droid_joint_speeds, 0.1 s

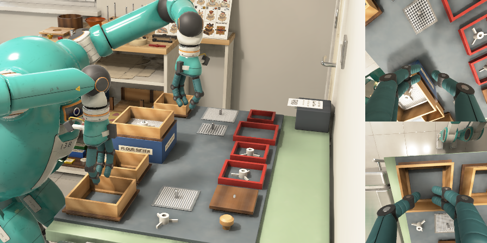R joints 129 107 -90 132 109 -88 -38, 369 -319 92, 0 0 -100, 0 100 0, 22, tips 0 -20 145, 12 19 147, -12 19 146. L joints 137 55 -87 96 -65 90 37, 486 74 148, -2 0 -100, 84 -54 -2, 21, tips 0 20 146, 12 -19 147, -12 -19 146. Torso joints 380. Base. Camera 832 -1354 688, -23 90 -38, 97 25 1

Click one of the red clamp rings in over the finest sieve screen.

[0.00, 0.01, 0.00, 0.00, 0.00, 0.00, -0.01, 0.83, 0.000, 0.000, 0.000, 0.000, 0.000, 0.000, 0.000, 0.000, 0.000, -0.27, -0.05, -0.06, -0.61, -0.23, 0.05, -0.81, 0.83, 0.000, 0.000, 0.000, 0.000, 0.000, 0.000, 0.000, 0.000, 0.000, 0.000, 0.000, 0.000, 0.00]
